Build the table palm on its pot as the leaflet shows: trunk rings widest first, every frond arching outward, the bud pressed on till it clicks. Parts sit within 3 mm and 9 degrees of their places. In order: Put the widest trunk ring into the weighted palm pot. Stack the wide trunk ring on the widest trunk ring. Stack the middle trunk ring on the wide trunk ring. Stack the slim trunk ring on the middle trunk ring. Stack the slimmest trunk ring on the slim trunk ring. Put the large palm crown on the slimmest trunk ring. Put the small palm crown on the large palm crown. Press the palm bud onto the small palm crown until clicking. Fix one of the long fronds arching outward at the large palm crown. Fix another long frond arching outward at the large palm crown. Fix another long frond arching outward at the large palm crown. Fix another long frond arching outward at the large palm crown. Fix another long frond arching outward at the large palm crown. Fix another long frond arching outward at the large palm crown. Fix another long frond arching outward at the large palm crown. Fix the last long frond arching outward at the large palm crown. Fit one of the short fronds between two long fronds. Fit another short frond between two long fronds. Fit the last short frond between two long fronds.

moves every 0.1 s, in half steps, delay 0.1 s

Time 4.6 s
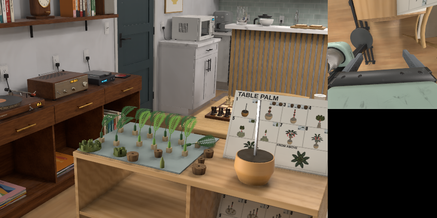C517 R675588568500600500547500588110e659523479

hold
B501500499
B505500498
B509500495
B514500493
B519500490
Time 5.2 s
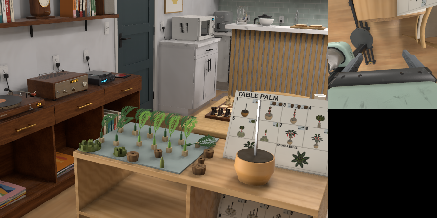C517 R674588569500600500547500588110e658523480

B523500488
B528501486
B532501484
B536501482
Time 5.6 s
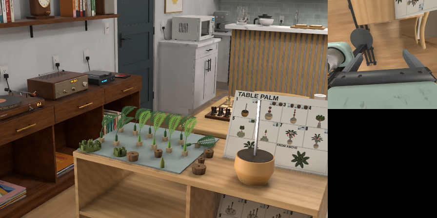C517 R669588573500600500550500586110e650523485

B540503480
B544503478
B548504476
B552506474
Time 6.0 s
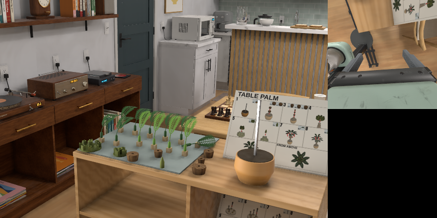C517 R660587580500600500556500583110e635523494

B555506472
B558508471
B560511470
B563512469
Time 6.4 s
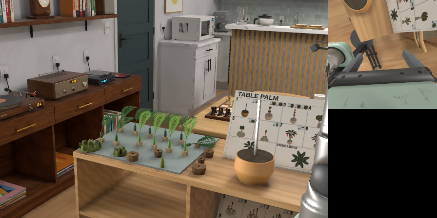C517 R648588590500600500562500578110e615523506

B565514468
B566516467
B568518466
B569521465
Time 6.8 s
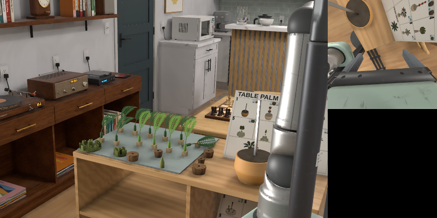C517 R632587600500600500570500572110e592523519

B569523465
B569524465
B568526465
B567529465
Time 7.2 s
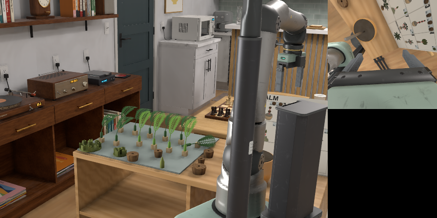C517 R614588610500600500577500563110e565523534

B566530465
B564531466
B562532466
B560533467
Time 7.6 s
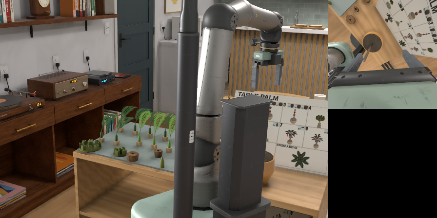C517 R596588619500600500584500555110e539523549

B557534468
B554533469
B551533470
B547533471
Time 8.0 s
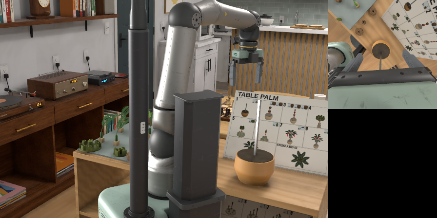C517 R578587626500600500589500546110e515523562

B544532473
B541531475
B537530476
B533528478
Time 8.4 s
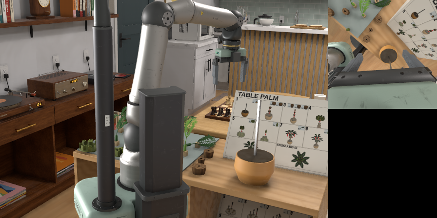C517 R564588632500600500592500538110e495523573

B530525480
B527523482
B523521484
B519519486
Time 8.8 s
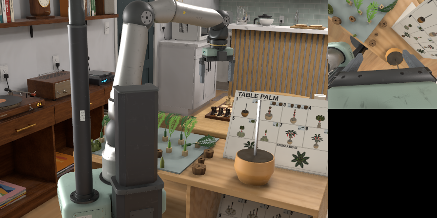C517 R553588635500600500595500532110e480523581

B516516488
B513512491
B509509493
B506506496
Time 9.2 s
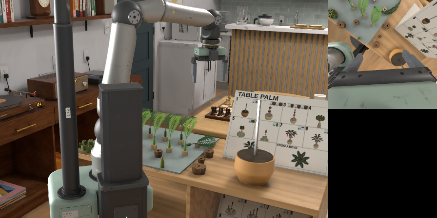C517 R546588637500600500596500529110e472523585

B503503498
hold
hold
hold
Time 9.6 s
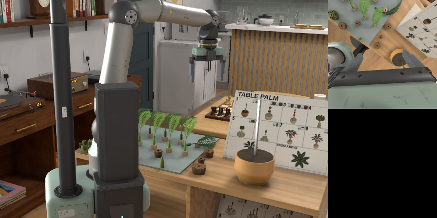C517 R545588637500600500596500528110e470523586

hold
hold
R498526492496504500500
R496554482490510497500
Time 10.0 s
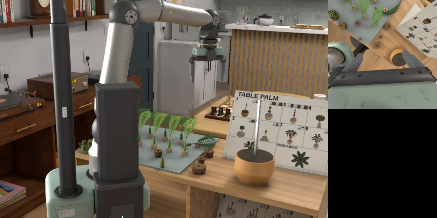C517 R545588637500600500596500528110e470523586

R496574475482518495500
R496584470478524495500
R496586470475526496500
R496580470474526497500
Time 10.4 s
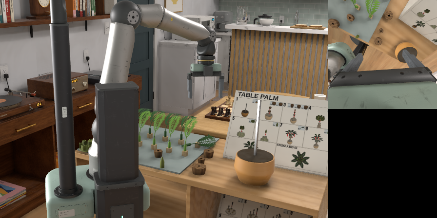C517 R544605631502599485599500513110e471524588

R495572472473526499500
R494570474472526501500
R493568476472526501500
R493568476474526502460
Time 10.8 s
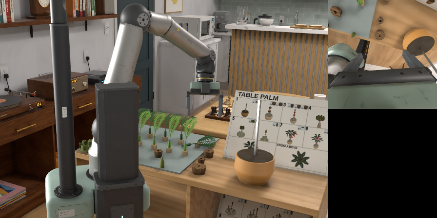C517 R542622625497594465600500493110e478526595

R493568476475526504460
R491568475474526506477
R491572475474526506500
R489576474476526507500e562544545
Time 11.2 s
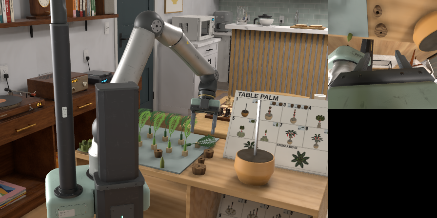C517 R540637619485584449596500472069e489532605

R489580474477524508500
R489578474482522508500
R493564480487516507500
R497544485491510504500
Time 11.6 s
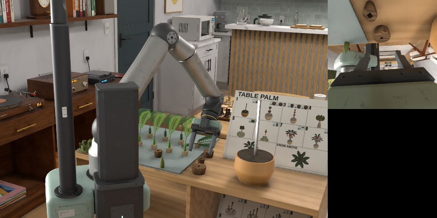C517 R538654613470574440590500456069e502543615

R499522493
R498506499
hold
hold
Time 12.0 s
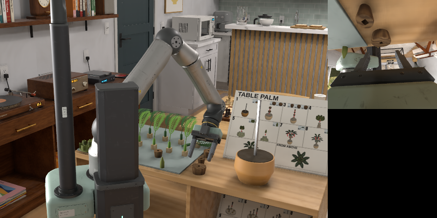C517 R538658612468572439588500453069e507547618

R502514501
R500528500
R500534500
R500532500
